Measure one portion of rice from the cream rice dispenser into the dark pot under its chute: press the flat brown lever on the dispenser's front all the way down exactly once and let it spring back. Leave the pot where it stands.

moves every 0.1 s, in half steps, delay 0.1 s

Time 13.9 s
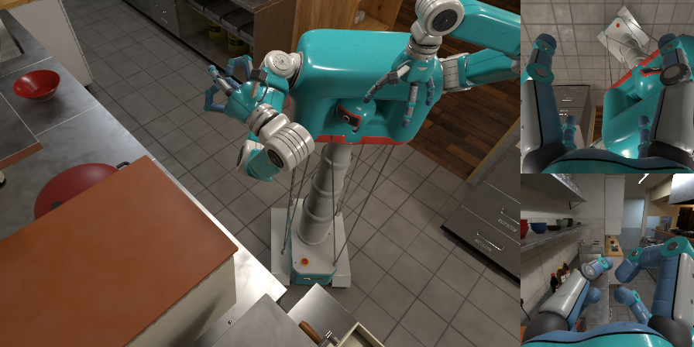C553 R482602393435473571530577557006t500500623i520500591m500520591r480500591e499674395 L584631406500600500400500502126t500573623i573500623m500427623r427500623e652601413

R529472528468486573500e418482521
R528482518473484573500e417480526
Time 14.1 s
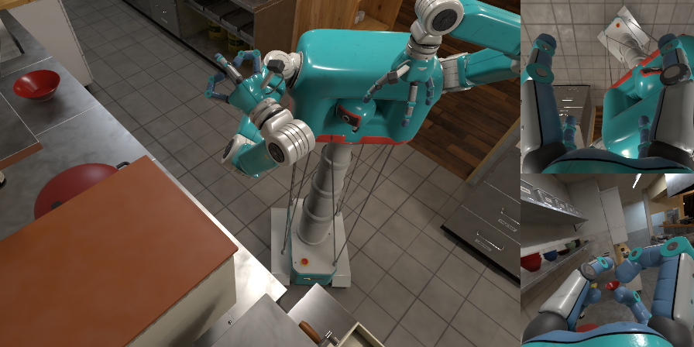C553 R484599396438466571511586550006t500500623i520500591m500520591r480500591e494673396 L584631406500600500400500502126t500573623i573500623m500427623r427500623e652601413

R529492509480482572500e415478533
R527502503489480573500e419480538
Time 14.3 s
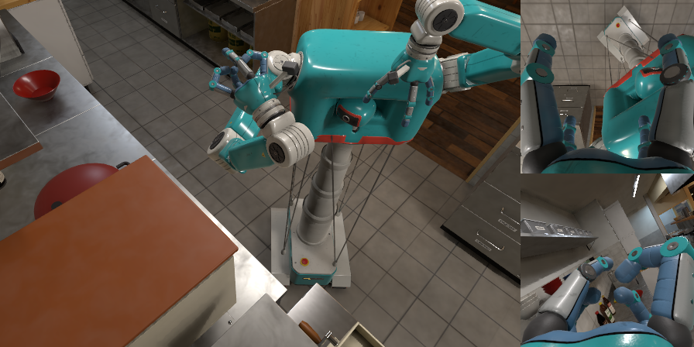C553 R488598397444456571484589542006t500500623i520500591m500520591r480500591e486671399 L584631406500600500400500502126t500573623i573500623m500427623r427500623e652601413

R521510497496478572500e422480544
R515520490502476570500e421472549
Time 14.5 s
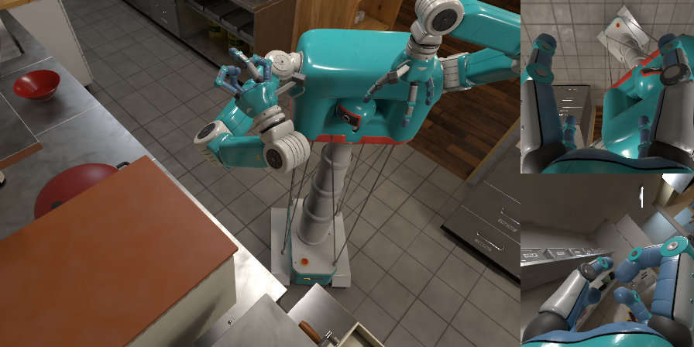C553 R491598396455440567451579537006t500500623i520500591m500520591r480500591e473667406 L584631406500600500400500502126t500573623i573500623m500427623r427500623e652600413

R504530483509474566500e422472557
R500536482517478559500e430468557
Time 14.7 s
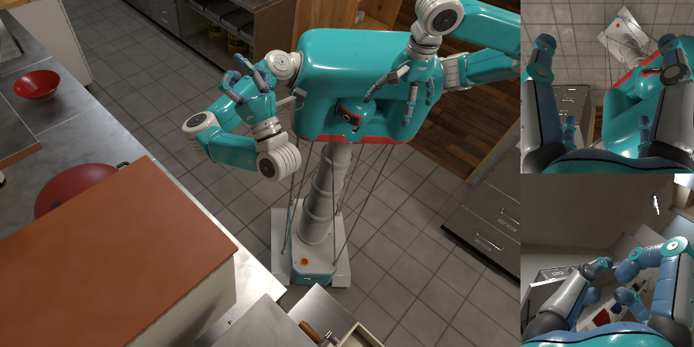C553 R492602394465428560430562534006t500500623i520500591m500520591r480500591e464664412 L584631406500600500400500502126t500573623i573500623m500427623r427500623e652601413

R514536485528502545500e441464554
R539530493532538531500e460470542
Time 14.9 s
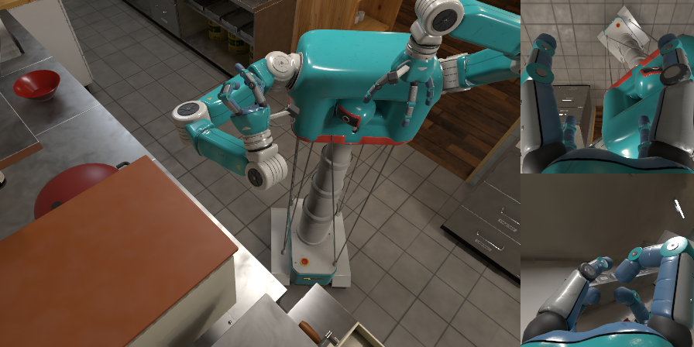C553 R492605392474420554420549535006t500500623i520500591m500520591r480500591e461662415 L584631406500600500400500502126t500573623i573500623m500427623r427500623e652601413

R557526499527564519500e472472532 Le503496497
R561530500517574514500e481476524
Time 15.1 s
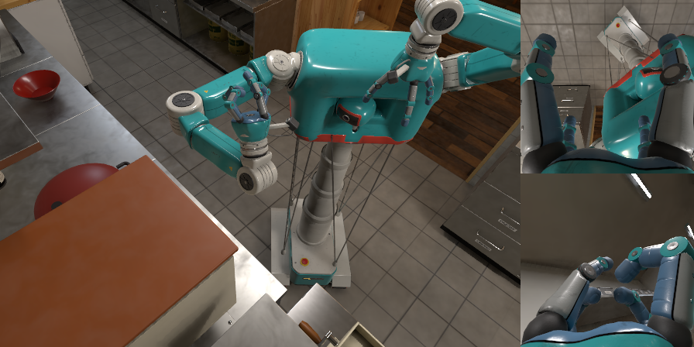C553 R498608391492412547424536554006t500500623i520500591m500520591r480500591e456659421 L584631407500600500400500502126t500573623i573500623m500427623r427500623e652600413

R557534501510576515500e482472526
R548540501506576516500e481470530
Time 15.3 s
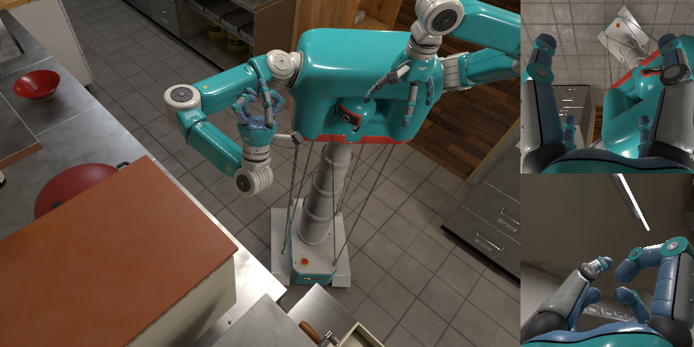C553 R506613390513409540446527579006t500500623i520500591m500520591r480500591e453655425 L584631406500600500400500502126t500573623i573500623m500427623r427500623e652600413

R541548502500576516500e482480528
R535554504494576518500e482478531
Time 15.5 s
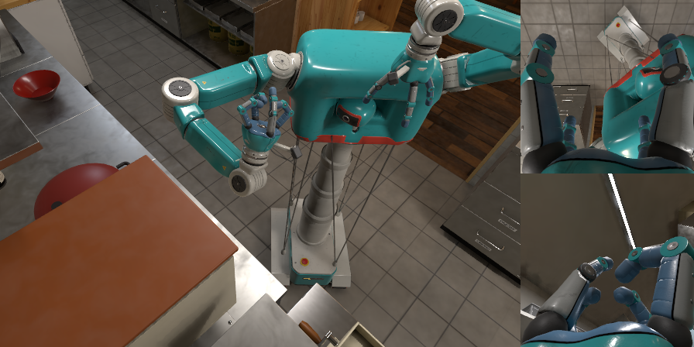C553 R511618390528410533469524592006t500500623i520500591m500520591r480500591e451652428 L584631406500600500400500502126t500573623i573500623m500427623r427500623e652601413

R531560505489576520500e482476534
R524564506484576522500e482476537
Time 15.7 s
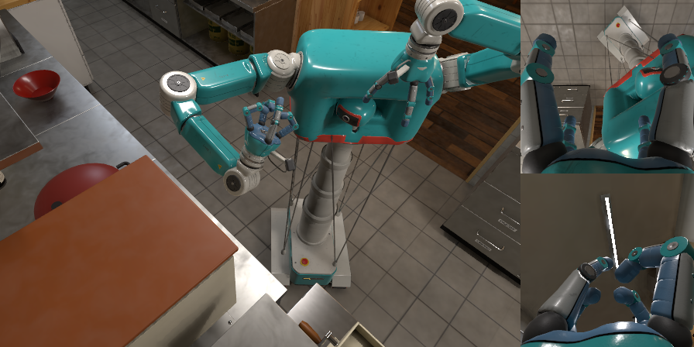C553 R514623390540413528487524596006t500500623i520500591m500520591r480500591e450651430 L584631406500600500400500502126t500573623i573500623m500427623r427500623e652601413

R517566507479574521500e483480536
R510568512473572523500e483482538
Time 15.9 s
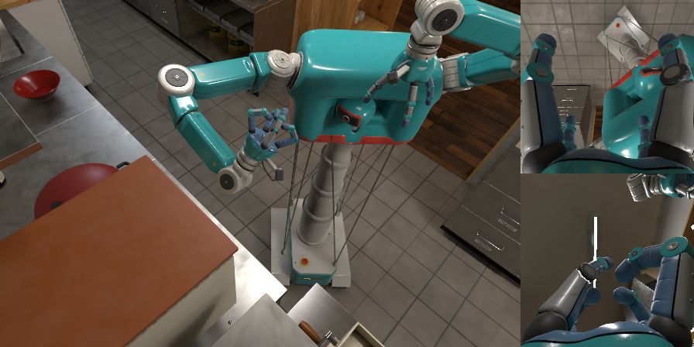C553 R517632390556419517518532593006t500500623i520500591m500520591r480500591e448648435 L584631406500600500400500502126t500573623i573500623m500427623r427500623e652601413

R513560515459570532500e484474543
R527534516432562550500e490460543
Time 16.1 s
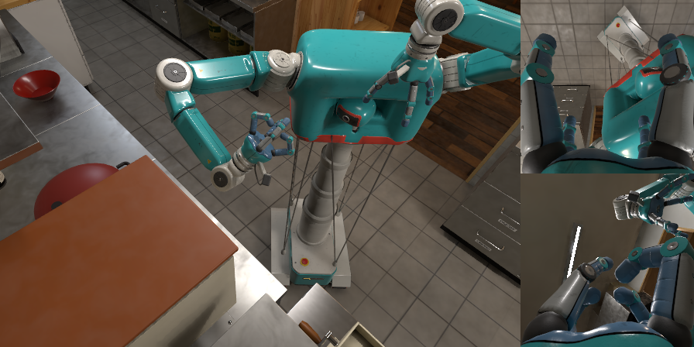C553 R519640392569429511536547580006t500500623i520500591m500520591r480500591e446645440 L584631406500600500400500502126t500573623i573500623m500427623r427500623e652601413

R535502504410552567500e494448545
R531488481405548574500e498450541
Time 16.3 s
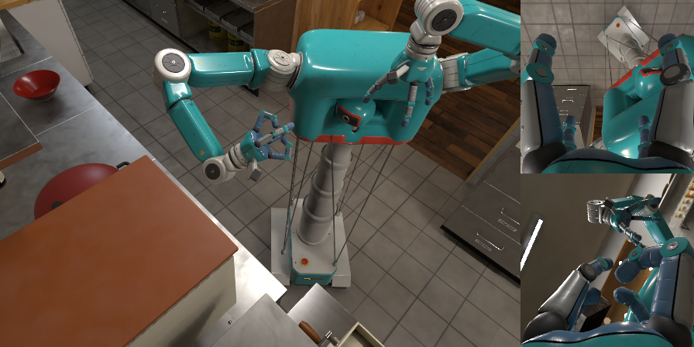C553 R523641392587452515534578553006t500500623i520500591m500520591r480500591e445640444 L584631406500600500400500502126t500573623i573500623m500427623r427500623e652601413

R531500450438544569500e502462524
R540530426494538555500e506480500
